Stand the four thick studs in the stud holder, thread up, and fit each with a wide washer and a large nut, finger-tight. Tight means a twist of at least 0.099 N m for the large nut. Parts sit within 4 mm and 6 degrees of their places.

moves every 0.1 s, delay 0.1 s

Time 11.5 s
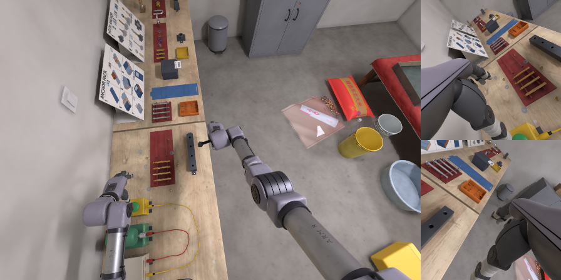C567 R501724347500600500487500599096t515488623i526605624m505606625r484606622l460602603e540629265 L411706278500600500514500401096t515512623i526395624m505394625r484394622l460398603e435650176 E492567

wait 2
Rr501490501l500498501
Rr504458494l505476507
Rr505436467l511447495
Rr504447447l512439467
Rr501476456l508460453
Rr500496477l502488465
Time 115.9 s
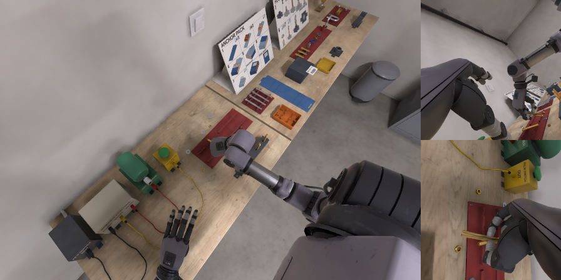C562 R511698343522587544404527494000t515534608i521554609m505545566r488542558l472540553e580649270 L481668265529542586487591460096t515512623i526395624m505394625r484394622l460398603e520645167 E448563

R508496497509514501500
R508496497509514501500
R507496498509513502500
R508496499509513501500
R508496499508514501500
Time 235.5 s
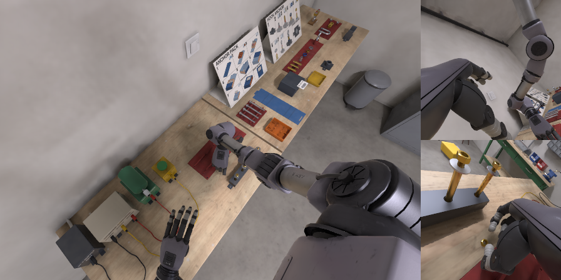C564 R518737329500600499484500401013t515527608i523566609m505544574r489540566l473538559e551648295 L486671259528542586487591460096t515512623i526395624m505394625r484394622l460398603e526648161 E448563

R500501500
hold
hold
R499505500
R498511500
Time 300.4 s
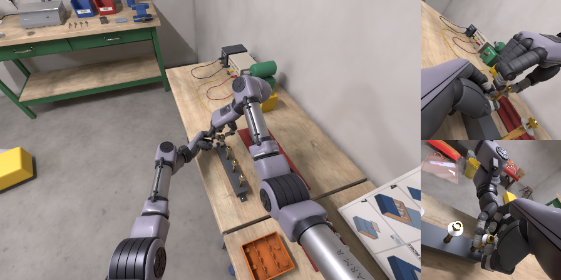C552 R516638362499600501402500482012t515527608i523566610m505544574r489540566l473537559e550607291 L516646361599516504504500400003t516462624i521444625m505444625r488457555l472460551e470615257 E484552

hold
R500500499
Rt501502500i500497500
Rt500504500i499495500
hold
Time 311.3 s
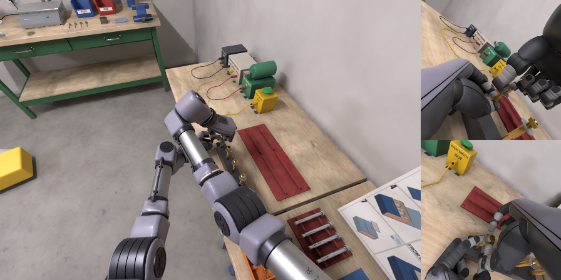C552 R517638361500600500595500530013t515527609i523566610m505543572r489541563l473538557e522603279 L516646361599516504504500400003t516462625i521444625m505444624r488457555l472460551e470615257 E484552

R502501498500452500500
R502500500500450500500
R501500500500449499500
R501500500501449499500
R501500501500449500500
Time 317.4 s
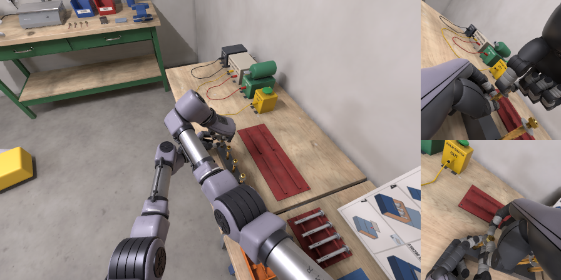C552 R517639360500600500598500520003t514533608i522557610m505544563r488542556l472539551e522602280 L516646361599516504504500400003t515462624i521444625m505444624r488457555l472460551e470615257 E484552

Rt500499500i500501500
Rt500495500i500503500
Rt501493500i501509499m500500504r500499504l500499503
Rt501495500i501510499m500500506r500499505l500499505
Rt501498500i501506500m500501507r500499507l500499506
R500500500500494500500t501501500i500501500m500500506r500499506l500499505
R500500500500475500500m500500505
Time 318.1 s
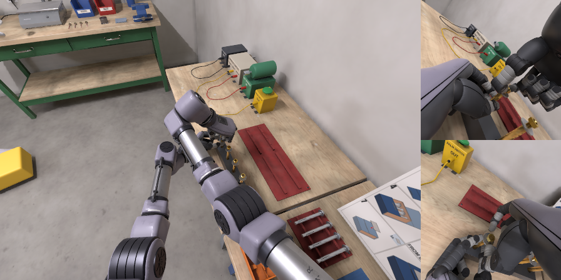C552 R517639360500600500598500520014t515526608i523567609m505544569r489541561l473538556e522602280 L516646361599516504504500400003t515462624i521444625m505444624r488457555l472460551e470615257 E484552

R500501499500458500500l500500502
R501501498500450500500i500499500m500500502r500500501
R502499500500450500500
R501499501501449500500
R501500500501448500500
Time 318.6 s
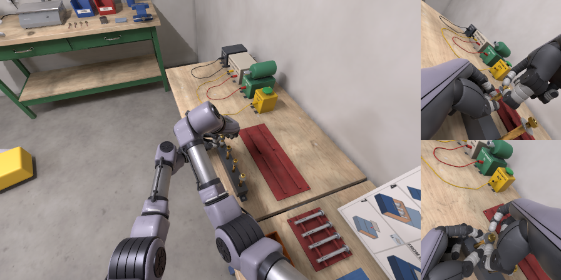C552 R517639360499600499559501580012t516527608i523566609m505544574r489540566l473538559e524621268 L516645361599516504504500400003t515462624i521444625m505444624r488457555l472460551e470615257 E484552

R501501500500448500500
R501500502500449500500
R500500502500447500500
R499500501500448501500
R499500501500448501500
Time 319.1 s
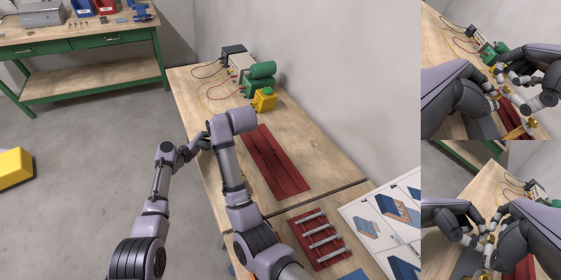C552 R517639361501600500467500594012t516527608i523565609m505544574r489540566l473538559e536629269 L516646361599516504504500400003t515462624i521444625m505444624r488457555l472460551e470615257 E484552

R499500501499449501500
R498500501499448501500
R499499500499448501500 Lt506467484i499518491m500519490
R499499499499449500500
R499499499499453501500
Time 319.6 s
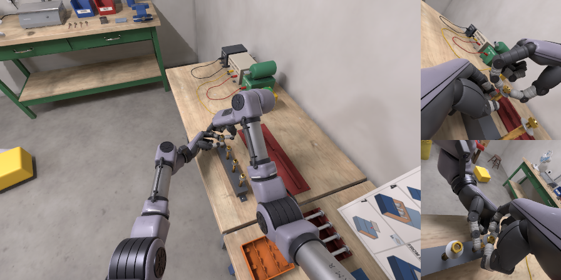C552 R516639361501600501403500525012t516527608i523565609m505544574r489540566l473538559e550618284 L516646361599516504504500400003t515462624i521444625m505444624r488457555l472460551e470615257 E484552

R500499499499471501500
hold
R500501498499499500500
hold
hold
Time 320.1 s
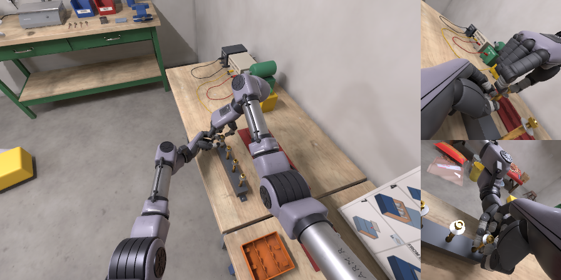C552 R516639361500600500402500480012t516527608i523565609m505544574r489540566l473538559e549604292 L516646361599516504504500400003t515462624i521445625m505444625r488457555l472460551e470615257 E484552

hold
R500500499
Rt500502500i500497500
Rt500504500i500495500
hold
Rt500503500i500495500
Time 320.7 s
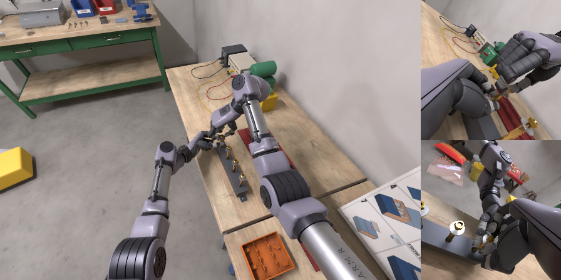C552 R516638361500600500402500480009t516529608i522563609m505544574r489540566l473538559e549604292 L516646361599516504504500400003t515462625i521445625m505444625r488457555l472460551e470615257 E484552

Rt500502500i500495500
Rt500497500
Ri500495500
Ri500495500
R500501500500511500500t500503499i500499499
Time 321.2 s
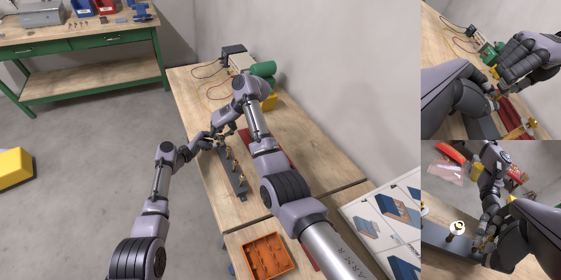C552 R516639361500600500402500480006t516529608i522557609m505544574r489540566l473538559e549604292 L516646361599516504504500400003t515462624i521445625m505444625r488457555l472460551e470615257 E484552

R501501501500531499500t500507498i500497497m500500498r500500498l500500498
R502501500500545500500t501510497i500495496m500500497r500500497
R502501499500550500500t501507498m500500497l500500497
R502501500500552500500t501507498i499493497m500500497r500500497
R501501500501553500500m500500497r500500497l500500498
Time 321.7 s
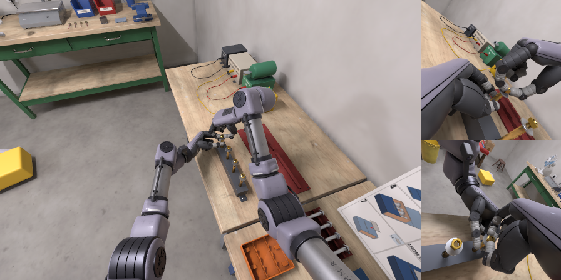C552 R517639361500600499407500537002t515532607i522555609m505544571r489540563l473538557e549621282 L516645361599516504504500400003t515462624i521444625m505444625r488457555l472460551e470615257 E484552

R501501499501551500500m500500497l500500498
R501501498500551499500t502507498m500500497r500500497l500500498
R501501498500551499500
R501502498500552499500m500500497r500501497l500501498
R501502498500552499500
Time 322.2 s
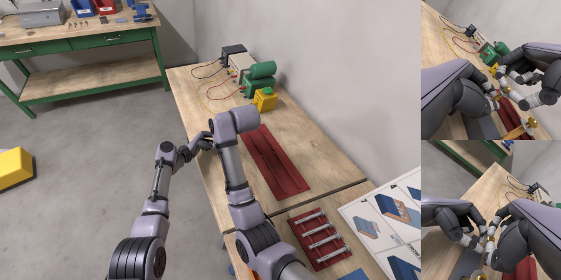C552 R517639361499600500480500598002t515532608i522555609m505544567r489540559l473538554e534629268 L516646361599516504504500400003t515462624i521445625m505444625r488457555l472460551e470615257 E484552

R500501498499551498500m500500497l500501498
R499501497499551498500m500501498r500501499l500501498
R498501498500551499500
R498501498500551499500
R498501498499551499500m500501499r500501499l500501499
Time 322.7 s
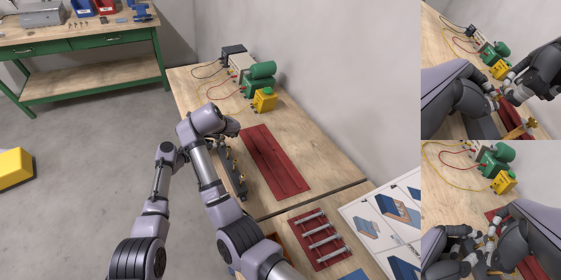C552 R517639361499600501570500571002t515533608i522555609m505544563r488542557l472539551e524619270 L516646361599516504504500400003t515462625i521445625m505444625r488457555l472460551e470615257 E484552

R499501498499542499500
R500500497499523499500r500501499 Lt506466483i499516492
hold
hold
hold
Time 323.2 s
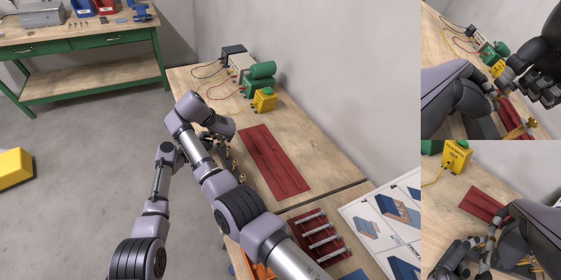C552 R517639360501600501598499520001t516534608i522555609m505545563r488543556l472540550e522602280 L516646361599516504504500400003t515463625i521445624m505444624r488457555l472460551e470615257 E484552

Rt501503498i500496498
Rt500501500i500499500
Rt500499500i500501500
hold
Rt500499500i500501499
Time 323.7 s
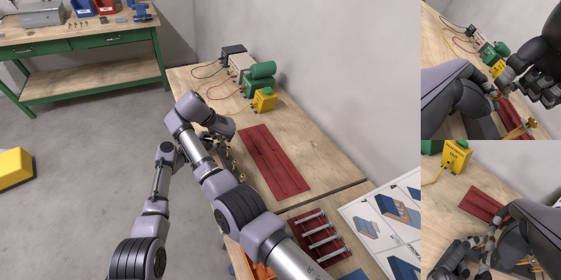C552 R517638360501600501598499520003t516533608i522556610m505545563r488543555l472540550e522602280 L516646361599516504504500400003t515463625i521445624m505444625r488457555l472460551e470615257 E484552

Rt500499500
Rt500495500i501504499
Rt500491501i501510500m500499505r500498504l500498504
Rt500494500i501511500m500499506r500497506l500499504
Rt500498500i501507501m500500506r500497507l500499504
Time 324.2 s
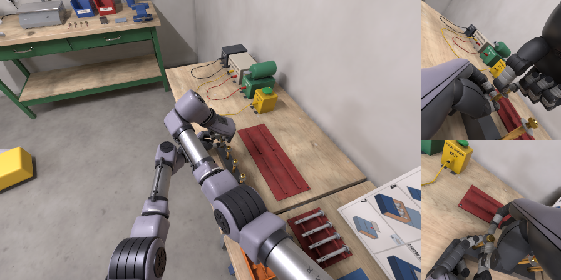C552 R517639360500600500598499520010t516528608i522561609m505545563r488542556l472540551e522602280 L516646361599516504504500400003t515463625i521445624m505444625r488457555l472460551e470615257 E484552

R500500499500498500500i500501500m500500506r500499506l500499505
R500500498500492500500i500498500m500499505r500500505
R500500498500482500500t500501500m500499504l500499504
R500500499500467501500
R501501500500455500500m500500501
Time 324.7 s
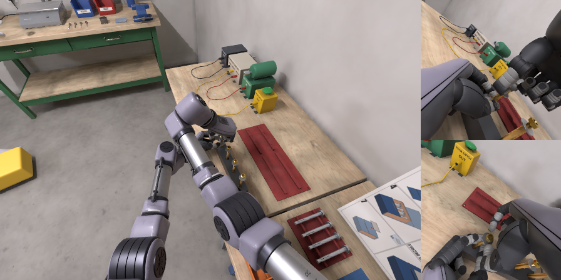C552 R517638360500600500594500534014t516526608i523566609m505544573r489540565l473538558e522608277 L516646361599516504504500400003t515462625i521445624m505444625r488457555l472460551e470615257 E484552

R501501500500449500500m500500501
R501500500500449500500
R501500501500448500500
R501501501501448500500
R500501501501448500500
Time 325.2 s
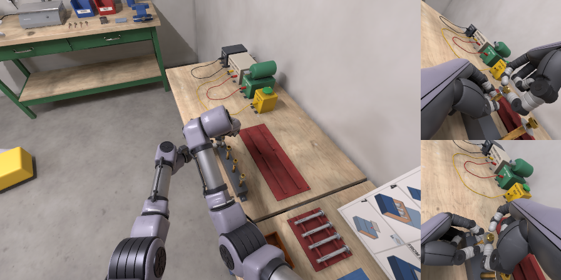C552 R517639360500600499530501595013t516527608i523566609m505544574r489540566l473538559e527625266 L516646361599516504504500400003t515462625i521445624m505444625r488457555l472460551e470615257 E484552

R500500500500448500500
R499500501500448500500
R499500501499451501500
R499499501499456501500
R499499501499462501500
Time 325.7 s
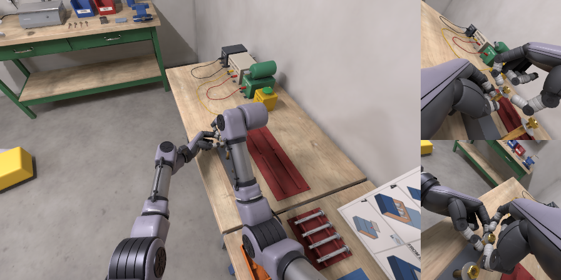C552 R517639361501600501438500579013t516527608i523566609m505544574r489540566l473538559e542628273 L516645361599516504504500400003t515462625i521445624m505444625r488457555l472460551e470615257 E484552

R499501500499466501500 Lt506466483i499515493m500519489
R499500500499472501500
R500500499499485501500
R500500499
R500501499499500500500
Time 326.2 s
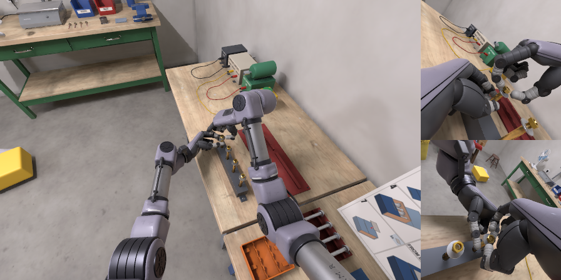C552 R517638361500600501406499535013t516527608i523566609m505544574r489540566l473538559e550621282 L516645361599516504504500400003t515462625i521445624m505444625r488457555l472460551e470615257 E484552

hold
hold
R499500500t500502500i500498500
R498500500t500504500i500496500
Ri500495500
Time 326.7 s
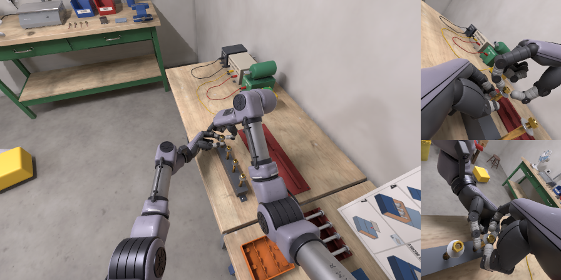C552 R517638361500600500406500535013t516527608i523566609m505544574r489540566l473538559e550621282 L516646361599516504504500400003t515462625i521445624m505444625r488457555l472460551e470615257 E484552

R499501500500503500500t500503500i500495500
R500501500500521500500i500495500
R501501499500540500500t499502500i499495500
R501501498500549500500t500498500i500495500
R500501498500551500500t500499500i500499500
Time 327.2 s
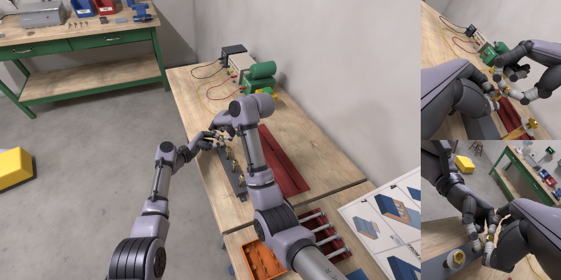C552 R517639361500600500421500561005t516531609i522558609m505544574r489540566l473538559e546625277 L516646361599516504504500400003t515462625i521445624m505444625r488457555l472460551e470615257 E484552

R500500499500550499500t501504498i500498498m500500499r500500499l500500499
R501500498500550499500t501508497i500495496m500500497r500500497l500500497
R501500498500551499500t501510496i499492495
R500500498500550499500m500500497r500500497
R499499499501550499500t501509497i499491497m500500497r500500497l500500498
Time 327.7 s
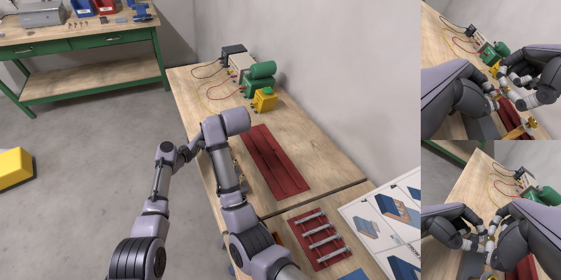C552 R517639361499600499504501600002t515533607i522556608m505544572r489540564l473538557e530627267 L516645361599516504504500400003t515462625i521445624m505444625r488457555l472460551e470615257 E484552

R499499498501550499500m500500497l500500498
R499500498500550499500t502508497i499492496m500500497r500500497l500500498
R499500499499550499500i499491495m500500497r500501497l500501498
R499500499499547499500
R499501498500544499500i499492495m500500497r500501498l500501498
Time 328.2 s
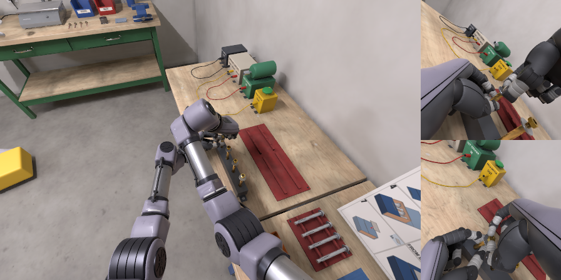C552 R517639361499600500583501555000t514534608i522556609m505544567r489540559l473538554e523614273 L516645361599516504504500400003t515462625i521445624m505444625r488457555l472460551e470615257 E484552

R500500498500530500500
R500500498500513500500t503508497m500500497r500501498l500501498
hold
hold
Rt503507497m500501499r500501499l500501499
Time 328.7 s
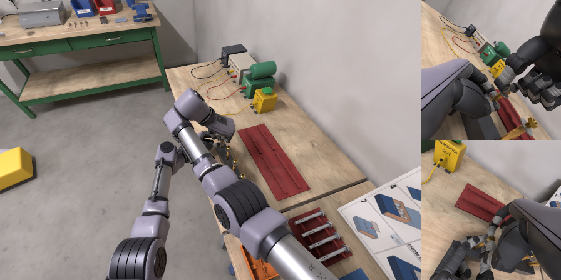C552 R517639360500600500599500513000t514534608i522556609m505544563r488542556l472540552e522599281 L516645361599516504504500400003t515462625i521445624m505444625r488457555l472460551e470615257 E484552

Rt501503499i500496498m500501500
Rt499500500i500500501m500500501r500500501l500500501
Rt500499500i500501500m500499501r500499501l500499501 Li499514494m500519488
hold
Rt500499499i500501499
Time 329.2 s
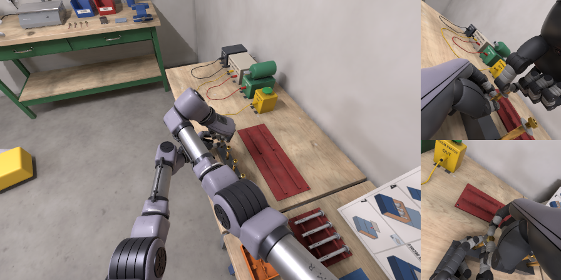C552 R517638360500600500599500513003t514533608i522557610m505544564r488542556l472540552e522599281 L516645361599516504504500400003t515462625i521445624m505444624r488457555l472460551e470615257 E484552

Rt500498499i500502499
Rt500494501i501507500m500500501r500500501l500500501
Rt501494501i501509500m500500506r500499505l500499504
Rt501496500i501507500r500498506l500498505
Rt501500500i500502500m500500506r500498506l500498505
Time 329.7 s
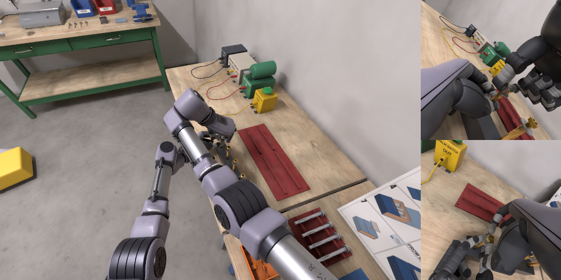C552 R517639360500600500599500513011t514528608i522563609m505543565r488541558l473539553e522599281 L516645361599516504504500400003t515462624i521445624m505444624r488457555l472460551e470615257 E484552

Rm500500505r500500505l500499504
Rm500500504r500500503
R499501500500487500500m500500503
R500501500500470500500r500500501
R501501498500459500500
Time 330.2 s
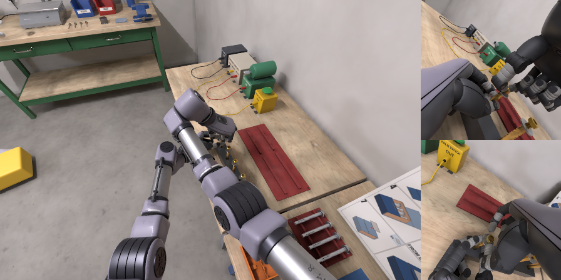C552 R517638361500600500598500521012t515528608i523565609m505543573r489540565l473537559e522602280 L516645361599516504504500400003t515462624i521445624m505444624r488457555l472460551e470615257 E484552

R502500498500452500500
R502501499500448500500
R501501499500448500500
R501501500501448500500
R501501501501448500500
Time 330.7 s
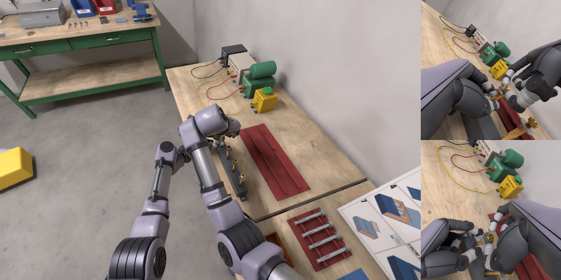C552 R517639360500600499544501590012t515528608i523565609m505543574r489540566l473537559e525624267 L516645361599516504504500400003t515462624i521444624m505444624r488457555l472460551e470615257 E484552

R500500501500447500500
R499500501500448500500
R499500501500446501500
R499500501499447501500
R499499501499447501500
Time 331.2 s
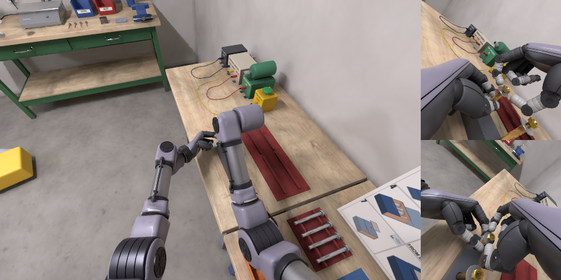C552 R517639361501600501449500586012t515528608i523565609m505543574r489540566l473537559e540629271 L516645361599516504504500400003t515462624i521444624m505444624r488457555l472460551e470615257 E484552

R498499501499447501500
R498500500499447501500
R498500500499449501500
R499499499499454501500
R499499498499473501500
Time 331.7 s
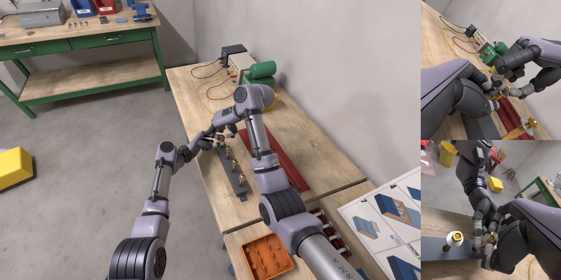C552 R516639361500600501400500504012t515528608i523565609m505543574r489540566l473537559e550613287 L516645361599516504504500400003t515462624i521445624m505444624r488457555l472460551e470615257 E484552

R499500498499491500500
hold
hold
hold
hold
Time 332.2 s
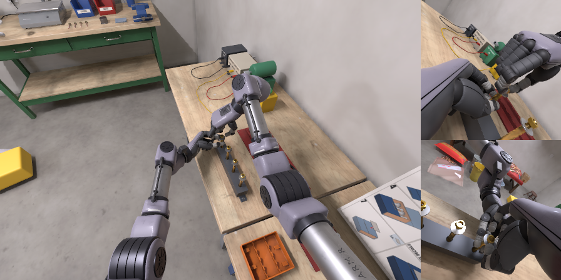C552 R516638361500600500402500480012t515528608i523565609m505543574r489540566l473537559e549604292 L516645361599516504504500400003t515462624i521445624m505444624r488457555l472460551e470615257 E484552

Rt500503500i500496500
Rt500504500
Rt500504500i500495500
Rt500503500i499495500
Rt500502500i500495500
Rt500502500i500495500
